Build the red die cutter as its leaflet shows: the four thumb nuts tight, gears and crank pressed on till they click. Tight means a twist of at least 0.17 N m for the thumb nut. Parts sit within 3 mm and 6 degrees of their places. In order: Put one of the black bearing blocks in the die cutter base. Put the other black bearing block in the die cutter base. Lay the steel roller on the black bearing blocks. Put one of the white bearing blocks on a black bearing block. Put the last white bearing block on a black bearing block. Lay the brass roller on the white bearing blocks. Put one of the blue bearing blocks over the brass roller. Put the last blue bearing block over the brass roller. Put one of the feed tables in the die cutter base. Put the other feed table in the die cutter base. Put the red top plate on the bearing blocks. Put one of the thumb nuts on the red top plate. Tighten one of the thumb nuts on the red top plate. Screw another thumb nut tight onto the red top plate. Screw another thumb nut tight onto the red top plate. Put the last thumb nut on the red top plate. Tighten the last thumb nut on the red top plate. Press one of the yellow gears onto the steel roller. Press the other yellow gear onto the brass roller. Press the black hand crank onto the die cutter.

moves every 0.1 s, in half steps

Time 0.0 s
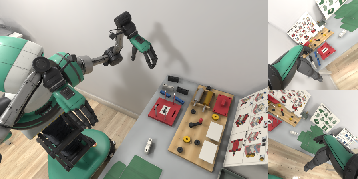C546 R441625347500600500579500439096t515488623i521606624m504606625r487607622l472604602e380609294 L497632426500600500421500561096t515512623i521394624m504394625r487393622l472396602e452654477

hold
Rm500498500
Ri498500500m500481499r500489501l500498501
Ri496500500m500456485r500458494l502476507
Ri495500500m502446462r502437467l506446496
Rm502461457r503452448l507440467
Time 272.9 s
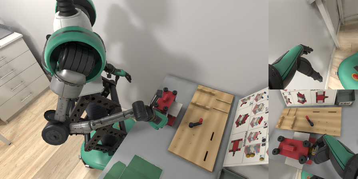C546 R516677378502567574573550453010t516528624i517561625m507545563r490543556l478541551e412639340 L456727491500600500403500476096t515512623i521394624m504394625r487393622l472396602e365629476

Rt499501500i499499500m499499511r500497510l501498509
Rt501510498i501492498m499499510r500497509l501498507
Rt502518495i502484494m499500504r500499504l501499503
Rt502523493i503479492m500500497r500500497l501501498
Rm500500497r500500497
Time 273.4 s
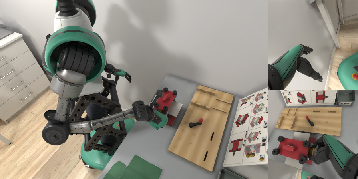C546 R516677378502567574573550453010t515527624i516560625m507545571r490540562l478540556e412639340 L456727491500600500403500476096t515512623i521394624m504394625r487393622l472396602e365629476

Rm500500497r500500497l501501498
Rm500500497r500500497l501501498
Rl500501498
R500500503m500500497r500501498l500500498
R496500498m499500497l500500498
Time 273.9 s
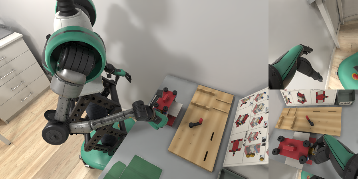C546 R515677378502567574572550453009t514528624i516560625m507545566r490541558l479541553e412639340 L456727491500600500403500476096t515512623i521394624m504394625r487393622l472396602e365629476

R496500495m500500497r499501498l500501498
R496500495m500500497r499501499
R496500495r500501499
Rr500502499l500500499
hold
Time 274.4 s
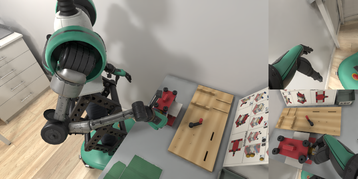C546 R515677378502567575573550453011t515527624i517563626m507545562r490543556l478542551e411638340 L456727491500600500403500476096t515512623i521394624m504394625r487393622l472396602e365629476

hold
Rt501513497i501486496
Rt500503499i500497499r500499500
Rt500500499i500500499
Rt500500499i501500500
Rt499500500i500500499
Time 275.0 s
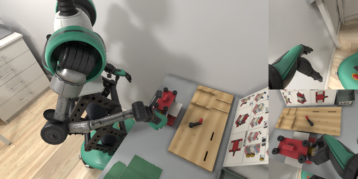C546 R515677377502567575573550453016t516524624i516566626m507545562r490542556l478542551e411638340 L456727491500600500403500476096t515512623i521394624m504394625r487393622l472396602e365629476

Rt499499500i500501500
Rt499495500i499507499m500499503r500499502l501499502
Rt499491500i499512500m500499506r500498506l501498505
Rt500494500i499508500m500500506l500499504
Rt500499500i499502500m500500506l500499502
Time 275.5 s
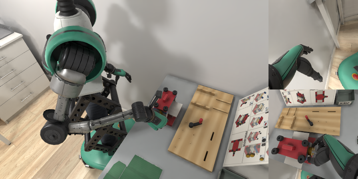C546 R515677377502567574573550453029t515516624i515576626m507544568r490540561l479540555e411638340 L456727491500600500403500476096t515512623i521394624m504394625r487393622l472396602e365629476

R496500495m500500506r500500502l501498503
R491500482t500502500r500500502
R488498472498498501500r500500502
R491496469496492501500r500500502l500500501
R498496471488480501500r500500502l500500501
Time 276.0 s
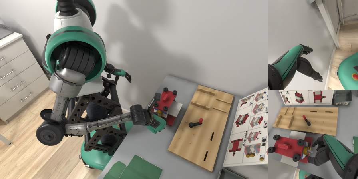C546 R512677372500568573574550454026t515518624i515575626m507544574r490540564l479538558e409635337 L456727491500600500403500476096t515512623i521394624m504394625r487393622l472396602e365629476

R511496476478466502500r500500502
R528494480468452502500l500501501
R540492489462438500500
R548490496458430495500
R550490502456428489500
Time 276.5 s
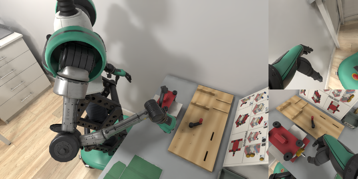C546 R519676367471586542590540481026t515518624i515575626m507544574r490540566l479539559e431632319 L456727491500600500403500476096t515512623i521394624m504394625r487393622l472396602e365629476

R549492507458428485500
R549494510458428479500
R547494511462428474500
R546496512466428470500
R546498512471428467500
